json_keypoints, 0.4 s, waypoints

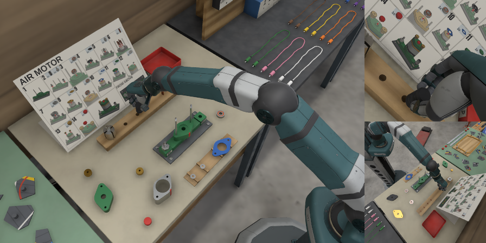R 649 -461 81, 2 -1 -100, 77 -63 2, 18, tips 15 30 124, 21 64 125, 4 63 125. Base. Camera 514 238 964, -2 -58 -82, -100 3 0
{"arm": {"points": [646.5, -458.8, 201.3, 633.7, -448.4, 80.9, 663.5, -472.7, 81.8], "thumb": [15.3, 29.7, 124.2], "index": [21.1, 63.6, 125.1], "middle": [3.8, 62.8, 125.2]}, "base": [0.0, 0.0, 0.000]}

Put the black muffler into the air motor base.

{"arm": {"points": [559.3, -451.4, 239.2, 552.4, -444.0, 119.1, 569.2, -460.2, 119.4], "thumb": [17.4, 48.8, 118.2], "index": [20.1, 50.6, 121.1], "middle": [4.8, 56.8, 123.2]}}
